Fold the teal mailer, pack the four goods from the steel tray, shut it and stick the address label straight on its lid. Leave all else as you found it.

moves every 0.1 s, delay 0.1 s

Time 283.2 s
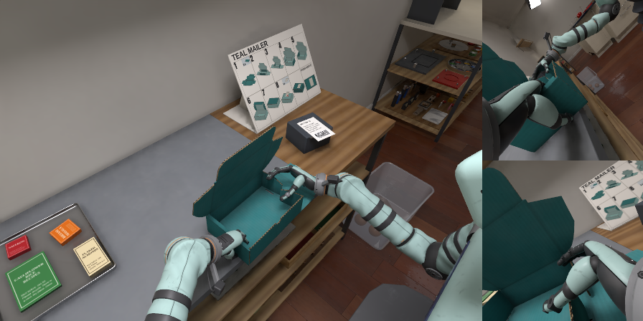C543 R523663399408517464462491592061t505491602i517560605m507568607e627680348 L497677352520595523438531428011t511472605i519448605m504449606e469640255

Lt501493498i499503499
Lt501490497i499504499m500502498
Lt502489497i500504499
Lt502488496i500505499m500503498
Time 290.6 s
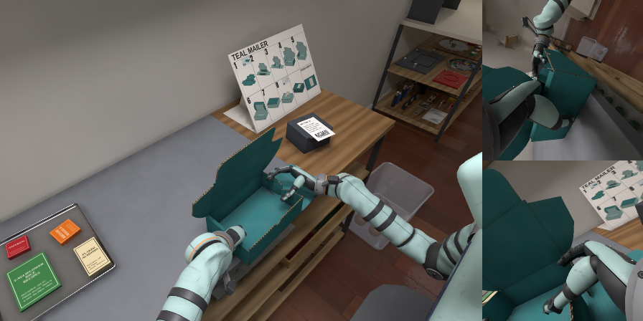C543 R523663399408517464462491592061t504490602i517560605m507567606e627679348 L491674357476590536434511426008t513469603i518448604m503448605e466635256

Lm501510496
Lt503479490i499513495
Lm500509496
Li500514494m500510496
Lt503481491i500512495m500509496
Lt502484493i500510496m500507497
Lt502487495i500508497m500506498
Lt501489496i500507498
L501499501t501491496i500506498m500505498
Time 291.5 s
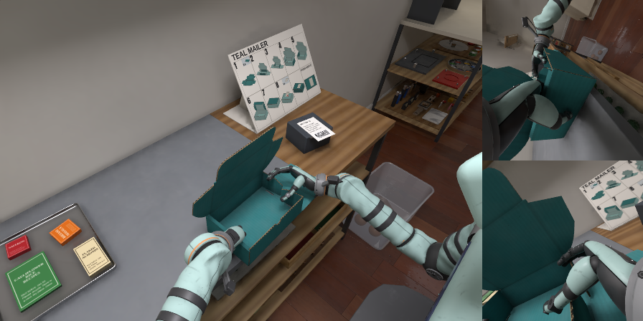C543 R523663399408517464462491592061t504490602i517560605m507567606e627679348 L491674356476590536433511426005t513468603i517451604m503450605e466635256

Lt501492497i500505498
Lt501493498i500503499m500504499
hold
Lt501491497
L500500500i500505499m501505498
L500503501
L501506501t501493498i500504499m500504498
L501508501t500494498i500503499
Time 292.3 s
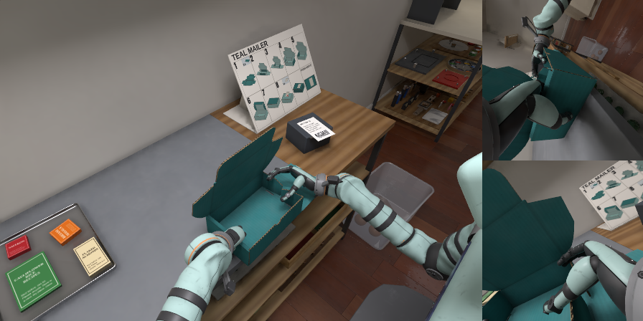C543 R523663399408517464462491592061t504490602i517560605m507567606e627679348 L491675357476590536433512426005t513468603i517451604m504451605e467636256

L500508501i500502499m500503499
L500508501t502494498
L500508501
L500508501t503492498
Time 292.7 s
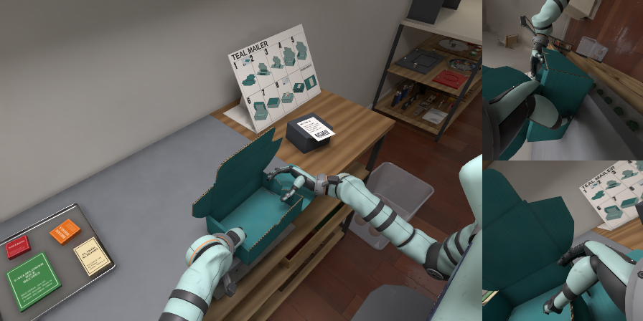C543 R523663399408517464462491592061t504490602i517560605m507567606e627679348 L491676357476590536434512426005t511469603i517452604m503451605e467636256

L500509500t504490497
L499510500t503490497i500504499m500503499
L499510501
L499510501
